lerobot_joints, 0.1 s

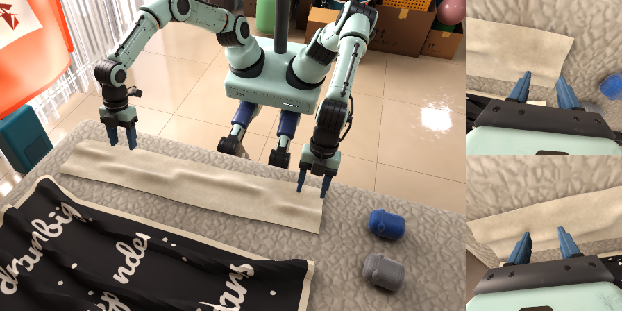R joints 4 31 -6 63 -11 59 -12, 510 -325 630, 18 3 -98, -4 100 3, 53. L joints -6 27 -9 75 -16 52 5, 502 250 637, 22 -2 -98, -5 100 -3, 52. Torso joints 30. Camera 1129 247 1380, -65 -23 -72, -33 94 0
{"right_j1.pos": 4.5, "right_j2.pos": 31.2, "right_j3.pos": -6.2, "right_j4.pos": 62.8, "right_j5.pos": -10.5, "right_j6.pos": 59.1, "right_j7.pos": -12.4, "right_grip.pos": 56, "left_j1.pos": -6.2, "left_j2.pos": 26.8, "left_j3.pos": -8.7, "left_j4.pos": 75.2, "left_j5.pos": -16.3, "left_j6.pos": 51.6, "left_j7.pos": 4.7, "left_grip.pos": 55, "t1.pos": 30.1}

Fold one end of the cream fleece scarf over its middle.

{"right_j1.pos": 11.3, "right_j2.pos": 38.7, "right_j3.pos": -3.8, "right_j4.pos": 47.8, "right_j5.pos": -6.4, "right_j6.pos": 62.5, "right_j7.pos": -20.5, "right_grip.pos": 56, "left_j1.pos": -3.3, "left_j2.pos": 27.6, "left_j3.pos": -8.3, "left_j4.pos": 75.6, "left_j5.pos": -15.1, "left_j6.pos": 47.0, "left_j7.pos": 2.3, "left_grip.pos": 55, "t1.pos": 30.1}
